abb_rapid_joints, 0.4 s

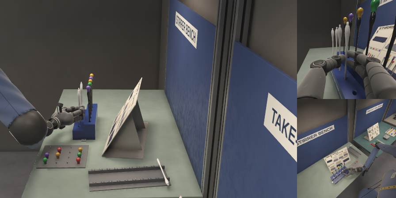R joints 41 44 -106 111 50 -6 131, 638 17 125, 73 68 1, 68 -73 -1, 3, tips 0 -14 177, 15 11 179, -15 11 178. Torso joints 912. Base. Camera 268 -1819 866, 36 87 -34, 93 -37 3
MoveAbsJ [40.7,43.6,-106.0,111.0,50.0,-6.2,130.7], vmax, fine, tool0;
g_MoveTo 2.6;
Set_thumb [0.0,-14.0,176.7];
Set_index [15.2,10.8,178.6];
Set_middle [-15.2,11.4,178.2];
Set_torso [911.8];
Set_base [0.0,0.0,0.0];

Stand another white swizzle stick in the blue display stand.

MoveAbsJ [40.7,43.6,-106.1,111.0,49.9,-6.3,130.7], vmax, fine, tool0;
g_MoveTo 15.5;
Set_thumb [0.0,-19.8,176.7];
Set_index [15.2,18.8,178.5];
Set_middle [-15.2,18.0,178.1];
